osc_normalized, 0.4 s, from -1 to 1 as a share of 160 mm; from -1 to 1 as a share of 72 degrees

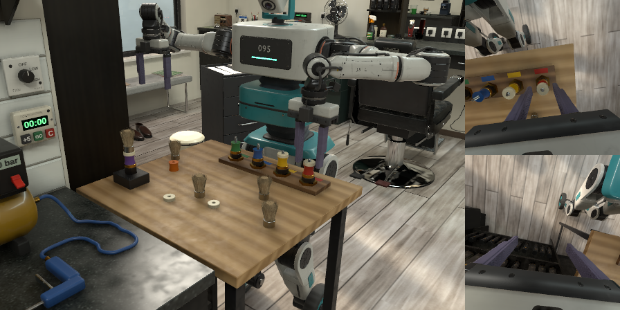R 256 -422 180, 0 0 -100, 0 100 0, 128. L 366 300 83, 0 0 -100, 7 100 0, 54. Base. Camera 1379 803 542, -74 -56 -37, -61 80 0

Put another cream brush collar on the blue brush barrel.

[0.000, 0.000, 0.000, 0.000, 0.000, 0.000, -1.00, 0.066, -0.037, 0.174, 0.000, 0.001, 0.021, 0.15, 0.000, 0.000, 0.000]
